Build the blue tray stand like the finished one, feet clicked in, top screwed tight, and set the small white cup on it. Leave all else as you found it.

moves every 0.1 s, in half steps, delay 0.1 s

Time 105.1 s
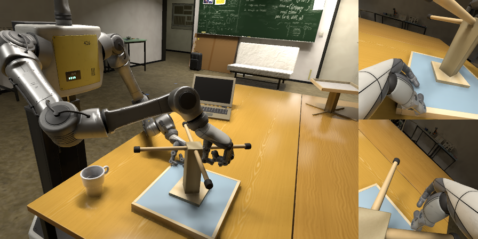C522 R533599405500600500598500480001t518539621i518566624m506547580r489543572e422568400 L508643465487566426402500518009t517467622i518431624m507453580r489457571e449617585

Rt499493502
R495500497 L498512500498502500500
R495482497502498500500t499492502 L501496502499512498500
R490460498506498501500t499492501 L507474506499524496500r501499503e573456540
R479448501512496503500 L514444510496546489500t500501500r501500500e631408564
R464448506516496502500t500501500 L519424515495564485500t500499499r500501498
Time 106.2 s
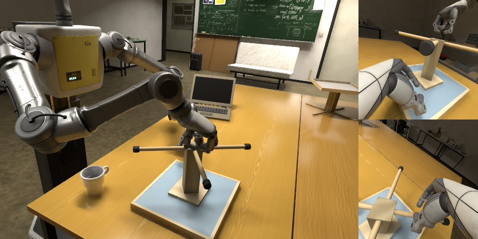C522 R517587406498598520599505485006t517535622i518566624m506547580r489543572e410569390 L511625467452566442432514572009t517468622i518431624m507453580r489457571e496570596

R380518502531494501500 L524478487486522509500
R370526502533494502500 L513488479484514515500e533450411
R366530501531494499500 L508496473483506519500e514498431
R366534501529496499500 L505506470483492521500e496540464
R366536501527496498500 L501512469482480523500
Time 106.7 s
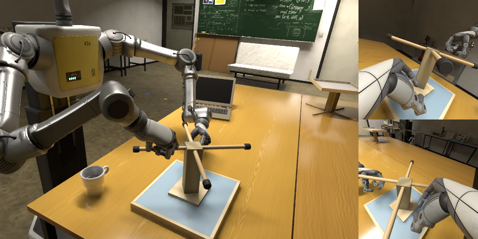C522 R487592408498590544599506492005t517535622i518566624m506547580r489543572e382582384 L516620463437552443443519580009t517468622i518431624m507453580r489457571e509548577

R368538501525496500500 L497514468480468524500
R372540500521496499500 L495516468478458524500
R391534501517496498500 L492516471480456522500
R416528500513498499500 L494514480485460519500e425624531
R438522500511498498500 L495510488489466514500e431600521
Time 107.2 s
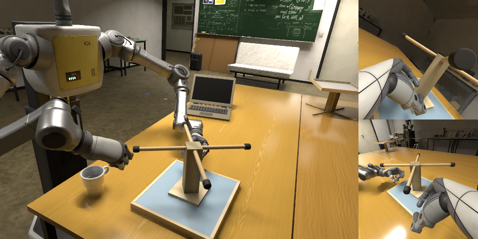C522 R454601409500580560600504495005t517535622i518566624m506547580r489543572e346591387 L516623453448527419420517557009t517468622i518431624m507453580r489457571e500573581

R452518501 L494506490491470510500e453564507
R452516503504500499500 L493502488491468510500
R444518501504500499500 L490502483489462512500
R434526503503500497500 L489502479488448516500
R431530506501500496500 L486500474488438518500
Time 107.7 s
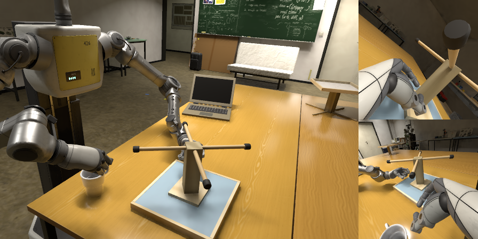C522 R440606409501577564600503495005t517535622i518566624m506547580r489543572e329592392 L516624449470515406406512532009t517468622i518431624m507453580r489457571e490587582

R443530513 L488500474490444516500
R465528518498500500500 L491498477493458511500
R487520513498500500500 L497498487496476507500
R496508507
hold
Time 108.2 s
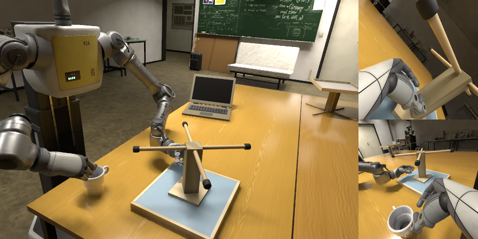C522 R427614411503577564600500495005t517535622i518566624m506547580r489543572e316593399 L515624442513506401401500487009t517468622i518431624m507453580r489457571e483597571

hold
hold
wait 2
R501498502
hold
hold
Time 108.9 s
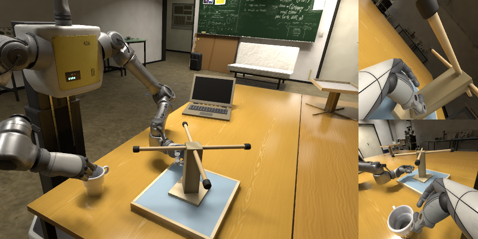C522 R427614411503577564600500495005t517535622i518566624m506547580r489543572e316593399 L515624442514505401401500486009t517468622i518431624m507453580r489457571e483598570

R499498504
Lt500502502i499496503m499500503
Lt497511509i499484510m499500516r500501510
Lt494527513i501470512m498482541r499495535
Lt493535508i505465506m499446549r498460556
Lt495529501i506479501m499442535r498433546
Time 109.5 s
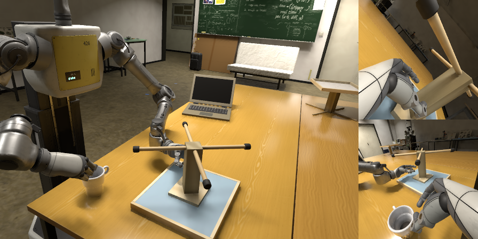C522 R427614412503577564600500495005t517535622i518566624m506547580r489543572e316593399 L515624442514505401401500486046t512487635i518406637m505445613r489456598e483598570

Li506488498m502460511r498441521
Lt499507498m502480500r502475502
Lr502489498
Lm500495500
Rt499498502i500503502m500500503
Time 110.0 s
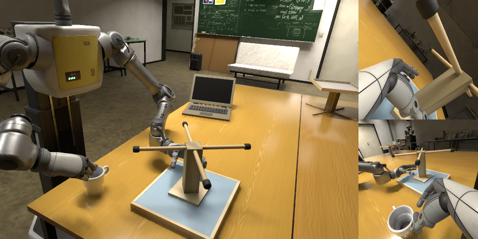C522 R427614412503577564600500495005t517535622i518566624m506547580r489543572e316593399 L515624442514505401401500486104t509510633i525388635m507389635r488392632e483598570

Rt497488509i500516510m499501516r500499510
Rt494471513i501532512m498520541r499505534
Rt493462508i503535507m498546549r498540556
Rt495469501i503526500m500556535r495565546
Ri505510499m502539512r500555522
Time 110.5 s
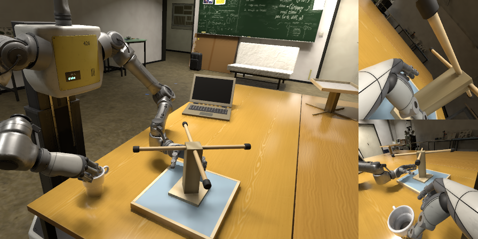C522 R427614412503577564600500495074t510501635i520603636m504578631r486565624e316593399 L515624442514505401401500486104t509510633i525388635m506387635r489387631e483598570

Ri504505499m502518501r503526502
Rt500497499i503503499m501511499r503513498
hold
Rt500499500
hold
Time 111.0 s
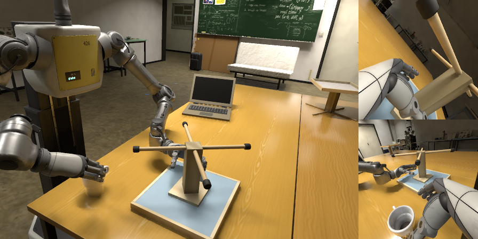C522 R427614412503577564600500495104t509490633i525612635m506611635r489612632e316593399 L515624442514505401401500486104t509510633i525388635m506387635r489387631e483598570

hold
L501498486500502500500t501493501i500505501m500503500r500504500
L504500468t502490501i500508501m500507500r500507500
L505500454t502488501i500510500m500510500r500509500
L504500448t501495500i500508499m500511500r500510500
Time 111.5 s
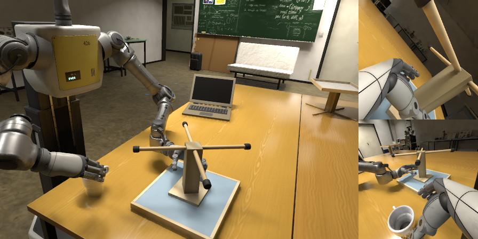C522 R427614412503577564600500495104t509490633i525612634m506612635r489613632e316593399 L516624437513505401401500487092t510502634i525395636m506393635r489392631e483598567

L503500451t501496500i500503500m500505500r500505500
L504500458m500501500r500504500
L504500468t500493500i500503500m500501500
L501498478t500499500i500501500r500501500
Lt500499500
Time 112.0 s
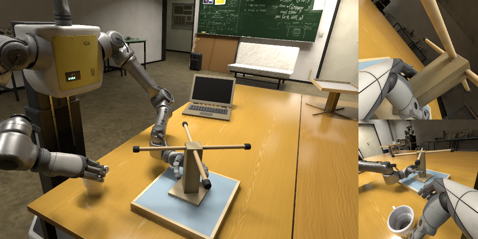C522 R427614411503577564600500495104t509490633i525612634m506612635r489613632e316593399 L517625425513505401401500487077t511494634i525402636m506400635r489401631e482598555

Lt500503500i500499500
hold
Lt500499500m500502500r500502500
Lt501496500i500504500m500505500r500505500
Lm500505500
L500498502t501496500i500504500m500505500r500505500
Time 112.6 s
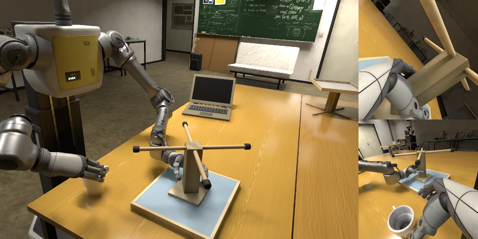C522 R427614412503577564600500495104t509490633i525612634m506612635r489613632e316593399 L517625425513505401401500487073t511493634i525403636m506404635r489404631e482598553

Lt501496500i500504500m500505500r500505500e505494495
Lt501496500i500504500m500505500r500505500
Lt501496500i500504500m500505500r500505500
Lt501496500i500504500m500505500r500505500
L500498502t501496500i500505500m500505500r500505500
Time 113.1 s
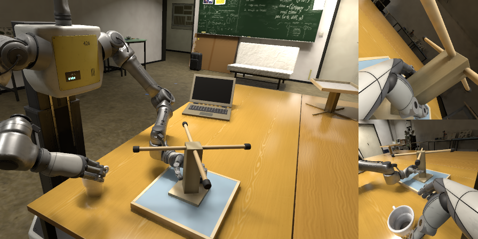C522 R427614411503577564600500495104t509490633i525612634m506612635r489613632e316593399 L517625425513505401401500487062t512488634i525409636m506411635r489411631e482597553

Lt501496500i500505500m500505500r500505500
Lt501496500i500505500m501500500r500505500
Lt501496500i500505500m500499500r500499500
Lt500501500i500505500r500499500
Lt501488499i499507499m500505499r500502499
Lt502473494i499515497m500510498r500504499
Lt503462489i498522495m500513497r500506499
Lt503463489
Lt503462489i498523495m499514497
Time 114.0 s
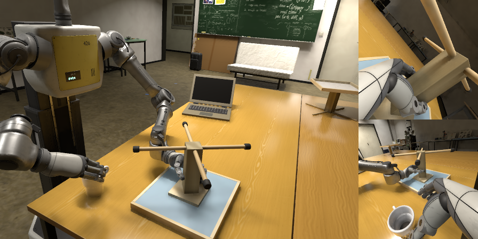C522 R427614412503577564600500495104t509490633i525612634m506612635r489613632e316593399 L517625424513505401401500487049t513481634i525416635m507416635r489415631e482598553

Lt503463489
Lt503463489
Lt503462489
L500494502t503462489
L499476504500502500500t503462488
L499452504499504498500t503462488
L502416509493508494500t503462488
L505390515491516487500t503462488
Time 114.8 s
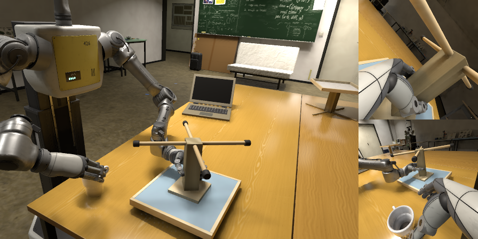C522 R427614411503577564600500495104t509490633i525612634m506612635r489613632e316593399 L517621425512505401401500488048t513481634i524417635m506417636r489416631e484596554

L506384520488524472500t503462488r500505500
L509396523487528458500t503462488e531464542
L509418521487526450500t503462488e515482530
L508438516488520448500t503462488r500506499e498502516
L505458512490512448500t502461488e491510502
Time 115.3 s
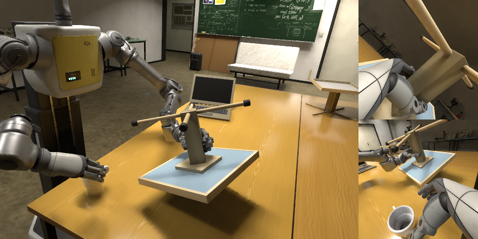C522 R427614412503577564600500495104t509490633i525612634m506612635r489613632e316593399 L518594429489495401406532509048t513481634i524417635m506417636r489417632e493587565

L504466509490506446500t502461488m501512497e496504489
L502470507489502444500t502461488e505496479
L501472504488500439500t502461488e511486470
L499478504486498437500t502460488m500511497e513484462
L500480502486494437500t502460488i499520495e510484457
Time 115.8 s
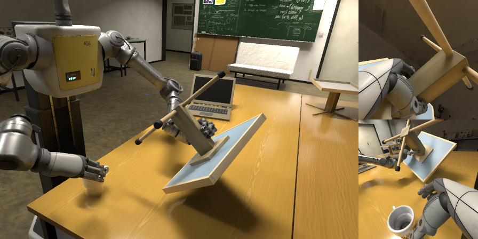C522 R427614411503577564600500495104t509490633i525612634m506612635r489613632e316593399 L519587430482494402435575507048t513482634i524419635m506418636r489418631e493586563

L500484500488490438500t502460488e506488456
L500484500488488438500t502460488m500510497e506488456
L500488500488486438500t502460488e504490458
L499490498490484438500t502460488e502492459
L499492498490482438500t502459488e501490463
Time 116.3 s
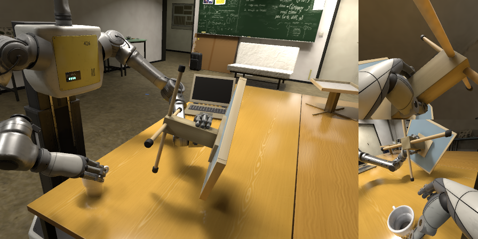C522 R427614411503577564600500495104t509490633i525612634m506612635r489613632e316593399 L520584430488493401486599494048t513483634i524419635m506419635r489419631e495583554

L499494498492482438500t502459488e504490466
L499496498494480441500t502459488
L499496496494478441500t502459488
L497498497496476439500t502459488
L497500495498476440500t502459488
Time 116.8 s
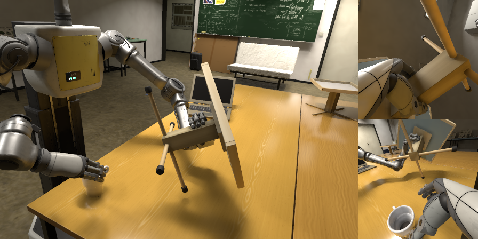C522 R427614411503577564600500495104t509490633i525612634m506612635r489613632e316593399 L520584428502489401542590491048t513483634i524419635m506419635r489419631e495582548

L497502495502474441500t502459488e509488504
L497504495503474443500t502459488
L495506497507472444500t502459488i499518496
L493510496509470445500t502459488
L492512498513470446500t502459488
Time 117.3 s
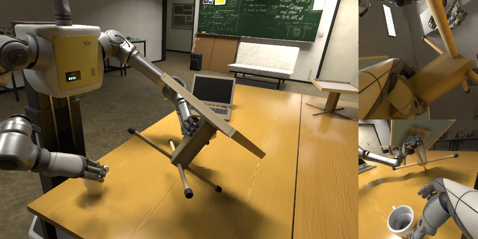C522 R427614411503577564600500495104t509490633i525612634m506612635r489613632e316593399 L520586426518486403579560506048t513483634i524419635m507419635r489419631e497580551

L492516498518470449500t502459488i499519496e503502538
L490524498524466452500t501460488r500504500e497510540
L488538497527464457500t502459487
L488562499528466468500t502459487
L487582503525470479500t502460487
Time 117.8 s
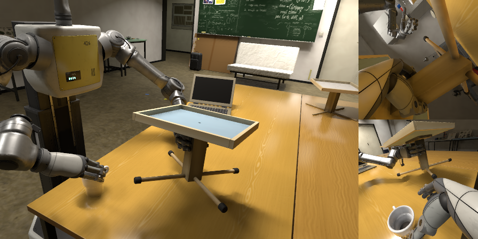C522 R427614411503577564600500495104t509490633i525612634m506612635r489613632e316593399 L519596424544489411590511543048t513482634i526418635m507418635r489417631e495584561

L491578504517480490500t501460487i498520495
L493556502t501461488
L495526503502498500500t501461488i498521495
L497506503t501461488m499512497
Lt501461488
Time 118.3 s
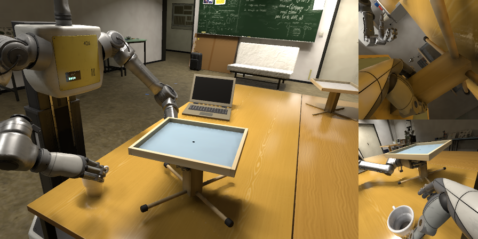C522 R427614411503577564600500495104t509490633i525612634m506612635r489613632e316593399 L518611425554494416584500554048t513481634i526418636m507417635r489417632e486595562

Lt501461488
Lt501461488
Lt501461488
L500502502503500503500t501461488
L501512502506500508500t501461488
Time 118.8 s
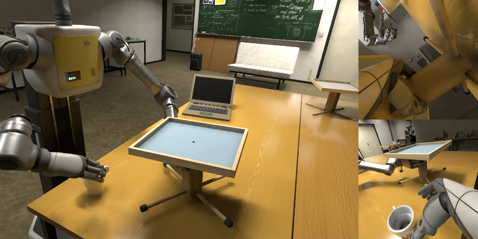C522 R427614411503577564600500495104t509490633i525612634m506612635r489613632e316593399 L518612425554495416584500554048t513481634i526418636m507417635r489417632e486595562

L501518502506500508500t501461488
L500518502t501461488
L498514501t501461488
L497508503t501461488r500506499
L499506504t501461488
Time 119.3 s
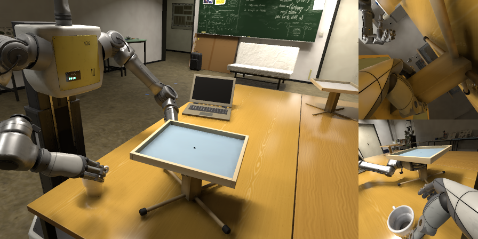C522 R427614411503577564600500495104t509490633i525612634m506612635r489613632e316593399 L518617424554500416584501554048t513481634i526418636m507417635r489417632e486595561

L500504502t501461488
L500500502t501461488
Lt501461488
L499496504t501461488
Lt501461488
Lt501461488
R500508510 L498498501t500480496i499511498m500506499r500503500
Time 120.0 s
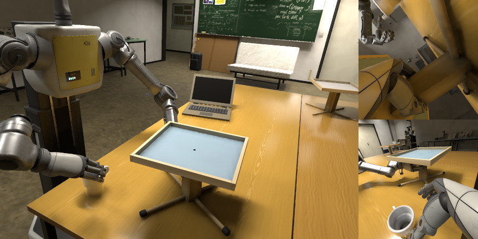C522 R427614411503577564600500495104t509490633i525612634m506612635r489613632e316593399 L519619424554500416584501554048t513481634i526418636m507417635r489417632e485595560

R498526524 Lt500499500i500500501m500501500r500501500
R499542539 Lt500501500i500499500m500499500r500499500
R501552549
R501552548t501504501i500495501m500496500r500496500e503536540 Lt500499500i500499500m500499500r500498500
R500546543t500505501m500498500r500495500 Lt500499500i500499500m500499500r500498500
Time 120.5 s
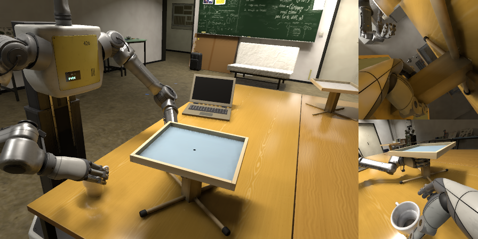C522 R427622418503576564600500495104t509490633i525612634m506612635r489613632e315597404 L518619424554500416584501554052t513485634i526416636m507416635r489416632e485595560

R500536533t500510503i500492502m500497501 L499498504t500503500i500495500m500495500r500495500
R501524523t500501500i500499500m500499500r500499500 Lt499507499i500493499m500492500r500493500
R501512515t500504500i500497500m500497500 Lt499509500i499491500m500490500r500491500
R500504508t500510501i500495501m500496500 Lt499509500i499490500m499489500r500490500
Rt500516502i499492502m500495501
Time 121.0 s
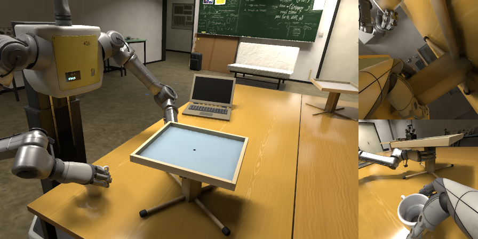C522 R428631426503577564600500495094t510497635i525605636m506608635r489609632e315603411 L518619425554500416584501554067t512491634i526409635m507408635r489408632e486595560

Rt499494498i500504499m500501500 Li500497500m500497500r500497500
Rt498489498i500504499m500499500r500496500 Lm500501500
Ri500506499m500496500
Rm500496500r500496500
Rt500498500m500496500r500496500 Lt500499500
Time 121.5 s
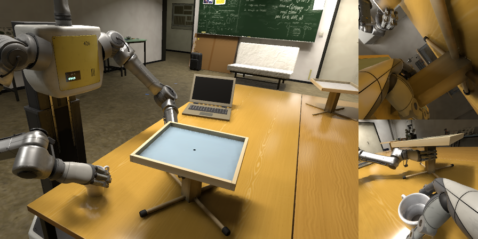C522 R428631426503577564600500495094t509495634i525606636m506604636r489606632e315603411 L518619425554500416584501554078t511496634i525402636m506402635r489401632e486595560

Ri500501500m500496500r500496500
Rt500499500m500496500r500496500
Rt500499500i500501500m500495500r500495500 L500498502
Rm500495500r500495500
Rm500500499r500499500
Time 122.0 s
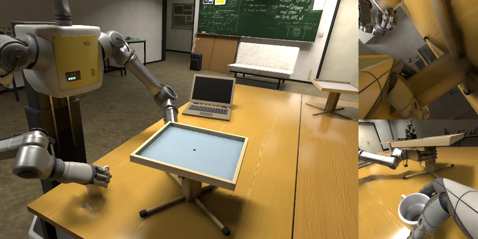C522 R428631426503577564600500495094t509493634i525609636m506598636r489599631e315603411 L519619425554500416584501554078t511496634i525402636m506402635r489401632e485595560

Rt500507502i500496501m500499500
Rt500514503i500492502m500498500
Rt500518503i500490502m500495500r500499500
Rt499513502i500493501r500499500
Rt498508501m500494499
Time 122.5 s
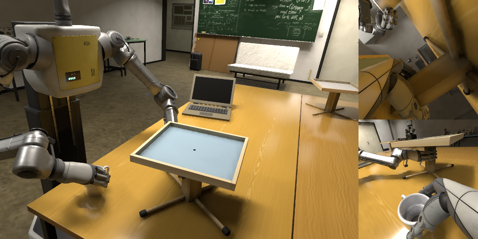C522 R428631426503577564600500495080t510502636i525602637m506596636r489598631e315603411 L518619424554500416584501554078t511496634i525402636m506402635r489401632e485595560

Rt498507500
R500498502t498508500
Rt498507500
Rt498507500i500497500m500493500
Rt497507500r500499500
R500492502t497507500 L493498513
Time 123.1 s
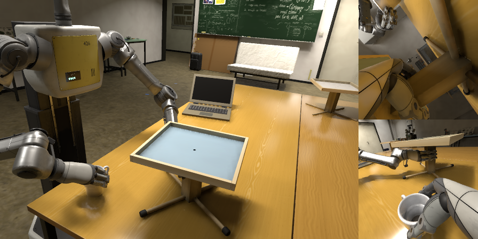C522 R428631426503577564600500495076t511505636i525599638m506595635r489597631e315603411 L519619424554500416584501554078t511496634i525402636m506402635r489401632e485595560

R500480502t497508500m500493499r500499500 L480500532500500498500
R500466502t497509500r500499500 L469504552504498493500
R500456502t497509500 L464508563508498485500
R500462502t497509500r500499500 L471510555508498485500
R498480501t497509500 L487504528
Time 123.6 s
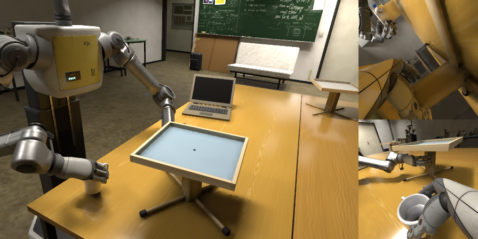C522 R428626426503577564600500495075t511505636i525598637m506594635r489596631e315601409 L513620434555500416584495555078t511496634i525402636m506402635r489401632e482598571

Rt497509500i500498499m500493499 L496500507
Rt497509500r500499500
R500498502t497509500m501492499
Rt497510499m501491499r500498500
Rt496510499i500498500
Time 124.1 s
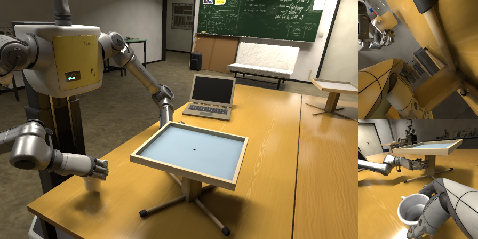C522 R428624426503577564600500495074t511505636i525597636m506594635r489595631e315601408 L511621437555500417583492555078t511496634i525402636m506402635r489401632e481599575

Rt496511499m500490499r500498500
R500496502t497512500i500497500m500489499r500497500
Rt497513500i500496500m500489499
Rt497513500r500498500
Rt497514500
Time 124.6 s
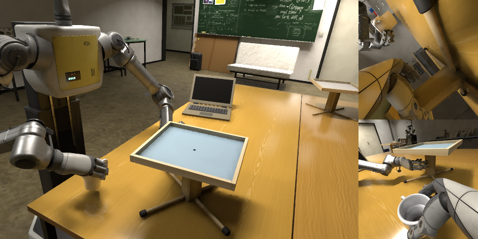C522 R428623426503577564600500495073t511505635i525595636m507593636r489591631e315601408 L511621437555499417583492555078t511496634i525402636m506402635r489401632e481599575

R500494502t497514500r500499500 L497498505500500498500
R505472503502500499500t497514499m500489498 L486502525504498491500
R514442503507502498500t496514499 L474506549508496483500
R528410505511504498500t496514500e538494470 L464506563509496481500
R541388508511506498500t496514500e557492458 L461502567508498485500
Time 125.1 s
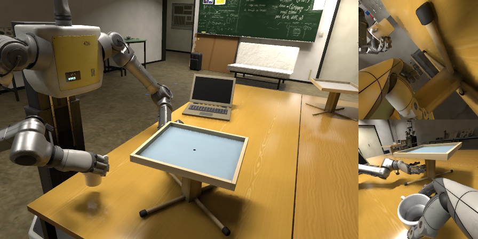C522 R429620426504576565600500495073t511505634i525595636m507593636r489590631e317600406 L510621441556499417582487555078t511496634i525402636m506402635r489401632e479600580

R558382508511508498500t497516500i500496500m500488499e577492453 L461498569505498489500
R572384509511510498500t497516500r500498500e596490451 L461496569504498493500
R587390513510512500500t496516500e616490454 L457494568501500496500
R600398513508514500500t496516499e631486457 L455492567498502500500
R610410512504514501500t496516499e640482466 L456492565497502505500
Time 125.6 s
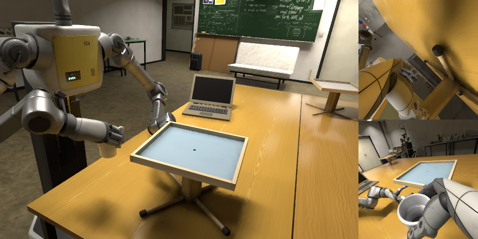C522 R444591428509569572599500488073t511504634i525594636m507592636r489589631e338597394 L499622458558498418579474556078t511496634i525402636m506402635r489401632e470600598

R619420510502516500500t496516499e645476477 L458490562494502509500
R626434507500516500500t496516500i500497500e644472489 L460490556491502512500
R630446506496516501500t496516500e642468501 L461490550490504516500
R633460501494516501500t496516500 L467492542487504521500
R632476497492516500500t496517500m500489498 L475494529484504523500
